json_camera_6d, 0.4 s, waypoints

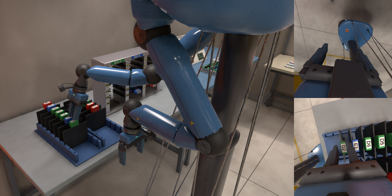R -354 87 1146, -28 94 19, -75 -34 56, 31. L -65 239 993, -5 89 45, 64 -32 70, 94. Base. Camera 792, 5 -89 -45
{"right": {"position": [-0.354, 0.087, 1.146], "rotation": [-0.596, -0.011, -0.803, -0.753, -0.340, 0.563], "gripper": 0.031}, "left": {"position": [-0.065, 0.239, 0.993], "rotation": [-0.763, -0.327, 0.557, 0.644, -0.316, 0.696], "gripper": 0.094}, "base": [0.000, 0.000, 0.000]}

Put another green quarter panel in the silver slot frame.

{"right": {"position": [-0.357, 0.113, 1.160], "rotation": [-0.600, -0.016, -0.800, -0.751, -0.333, 0.571], "gripper": 0.031}, "left": {"position": [-0.065, 0.239, 0.993], "rotation": [-0.763, -0.327, 0.558, 0.645, -0.316, 0.696], "gripper": 0.094}, "base": [0.000, 0.000, 0.000]}
